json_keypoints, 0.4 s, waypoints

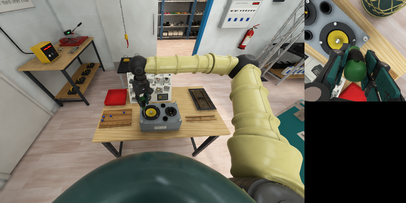R 549 14 320, 0 -1 -100, -40 92 -1, 31. Base. Head -5 48. Camera 129 -8 781, 67 -6 -74, -9 -100 0
{"arm": {"points": [549.5, 14.9, 440.4, 559.5, -9.2, 320.5, 539.3, 37.4, 320.2]}, "base": [0.0, 0.0, 0.000], "head": [-0.087, 0.838]}

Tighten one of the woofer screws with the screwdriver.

{"arm": {"points": [549.3, 14.2, 436.0, 554.0, 5.2, 316.0, 544.8, 23.0, 316.0]}, "head": [-0.086, 0.838]}
